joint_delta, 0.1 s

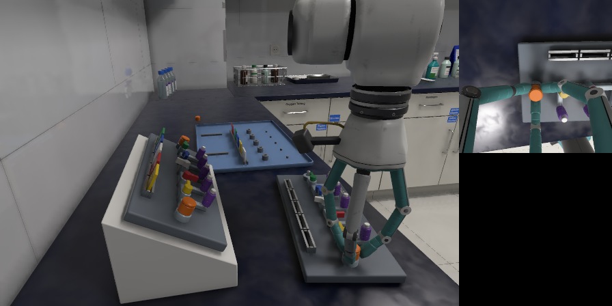R joints 85 21 -105 68 -88 74 17, 587 -42 41, -3 -1 -100, -86 -51 3, 14, tips 0 -13 198, 11 7 199, -12 7 199. Torso joints 441. Base. Camera 883 165 326, -41 -83 -38, -89 45 -2

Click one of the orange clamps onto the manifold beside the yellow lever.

R501500500500500501500491t500501500i498499499m502499499 B500500500
